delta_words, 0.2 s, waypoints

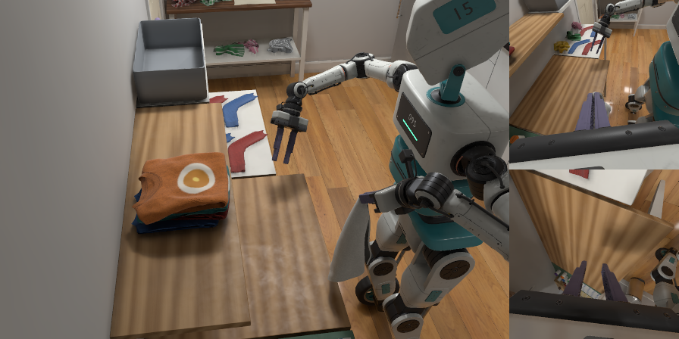R 96 1096 1307, -23 72 -66, 90 42 14, 36. L 291 857 867, -32 71 63, 89 0 45, 4. Base. Camera 2006, 0 66 75, 100 0 0

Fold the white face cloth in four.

R right 0 L right 0 tipaway 0 close 3
